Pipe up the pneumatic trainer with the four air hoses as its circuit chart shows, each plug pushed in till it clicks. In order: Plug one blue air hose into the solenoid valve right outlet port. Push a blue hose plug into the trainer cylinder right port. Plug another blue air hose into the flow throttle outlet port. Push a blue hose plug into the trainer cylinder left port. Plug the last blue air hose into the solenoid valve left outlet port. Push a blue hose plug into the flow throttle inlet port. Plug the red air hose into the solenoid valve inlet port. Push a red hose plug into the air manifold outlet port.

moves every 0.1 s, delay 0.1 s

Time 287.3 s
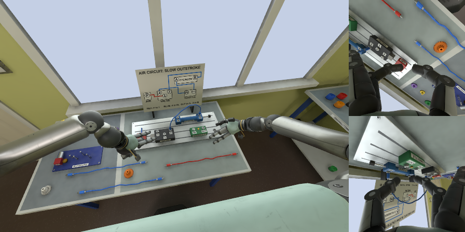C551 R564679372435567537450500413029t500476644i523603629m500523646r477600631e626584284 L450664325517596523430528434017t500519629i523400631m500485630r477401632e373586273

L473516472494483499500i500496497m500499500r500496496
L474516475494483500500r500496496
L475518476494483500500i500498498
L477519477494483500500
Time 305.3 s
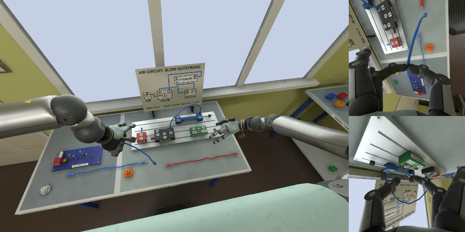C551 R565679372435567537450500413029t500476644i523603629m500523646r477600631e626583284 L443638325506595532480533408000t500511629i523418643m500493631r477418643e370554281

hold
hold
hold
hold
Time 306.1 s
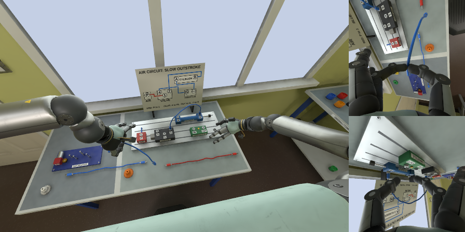C551 R565679372435567537450500413029t500476644i523603629m500523646r477600631e626583284 L443638325506595532480533408000t500511629i523418643m500493631r477418643e370554281

hold
hold
hold
hold
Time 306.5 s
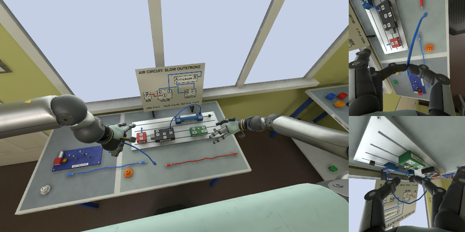C551 R564679372435567537450500413029t500476644i523603629m500523646r477600631e626583284 L443638325506595532480533408000t500511629i523418643m500493631r477418643e370554281

hold
hold
hold
hold
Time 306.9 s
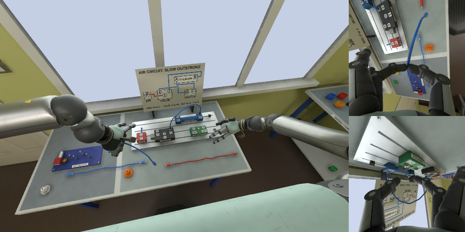C551 R565679372435567537450500413029t500476644i523603629m500523646r477600631e626583284 L443638325507595532480533408000t500511629i523418643m500493631r477418643e370554281

hold
hold
hold
hold
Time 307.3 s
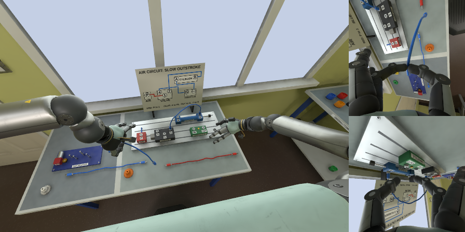C551 R564679372435567537450500413029t500476644i523603629m500523646r477600631e626583284 L443638325506595532480533408000t500511629i523418643m500493631r477418643e370554281

hold
hold
hold
L500499500
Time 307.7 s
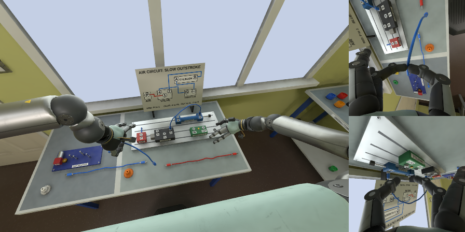C551 R564679372435567537450500413029t500476644i523603629m500523646r477600631e626583284 L443638325507595532480533408000t500511629i523418643m500493631r477418643e370554281

L500499502
L501498503501501500500
L502498503
L502498503
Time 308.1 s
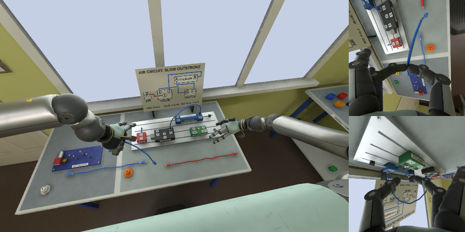C551 R565679372435567537450500413029t500476644i523603629m500523646r477600631e626583284 L443637327507594533479533408000t500511629i523418643m500493631r477418643e370554282

L502498504501501499500
L503498506
L503498507501501499500
L504497508502501500500
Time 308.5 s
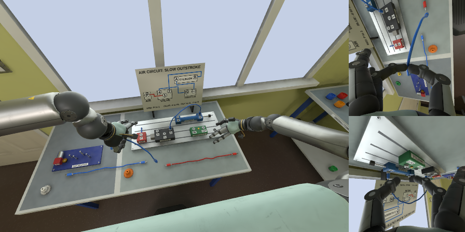C551 R564679372435567537450500413029t500476644i523603629m500523646r477600631e626583284 L445637330508594533478534409000t500511629i523418643m500493631r477418643e371554283

L505497509502501500500
L506497512502501499500
L507497514502502499500
L509496517503502499500
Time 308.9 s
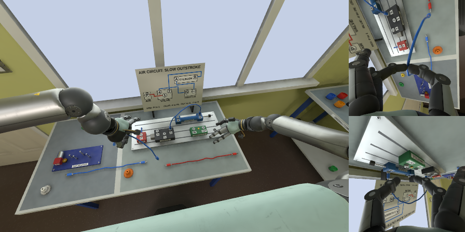C551 R564679372435567537450500413029t500476644i523603629m500523646r477600631e626583284 L448636335510593536477537410000t500511629i523418643m500493631r477418643e373554285

L510496519503502499500
L512496520503503499500
L514496521503503499500e511498512
L516496522504503499500
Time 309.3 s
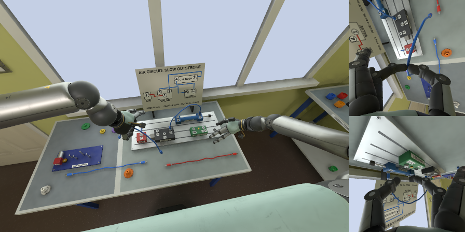C551 R565679372435567537450500413029t500476644i523603629m500523646r477600631e626583284 L453634345512591539474541413000t500511629i523418643m500493631r477418643e378554289

L517496524505503499500
L518496525505504498500
L520496525504504498500
L521497525505504498500
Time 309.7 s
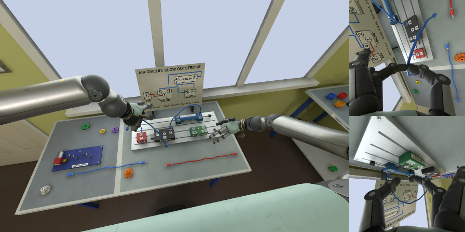C551 R564679371435567537450500413029t500476644i523603629m500523646r477600631e626583284 L462633356516588544470547417000t500511629i523418643m500493631r477418643e383555295

L523497526505504498500
L525498526505504498500e521502514
L527498525505503499500
L528499524504503499500
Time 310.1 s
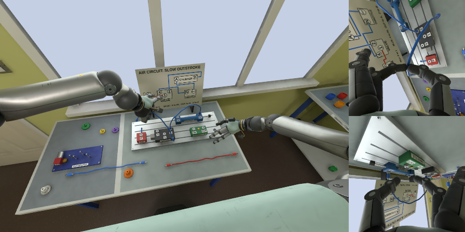C551 R564679371435567537450500413029t500476644i523603629m500523646r477600631e626584284 L473633368520585549467553422000t500511629i523418643m500493631r477418643e392557301

L528500523503502499500
L527501522502502499500
L528502520502502499500e527503513
L527501519502501498500
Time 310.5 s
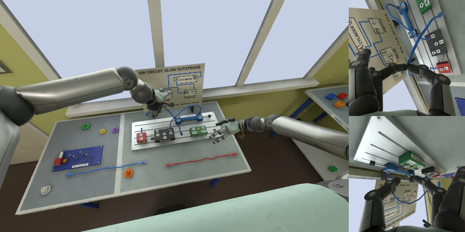C551 R564680371435567537450500413029t500476644i523603629m500523646r477600631e626584284 L486634378523583550465555425000t500511629i523418643m500493631r477418643e404559307

L526501518503501499500
L527502516503502499500
L527501515
L526501514502501499500e529501508
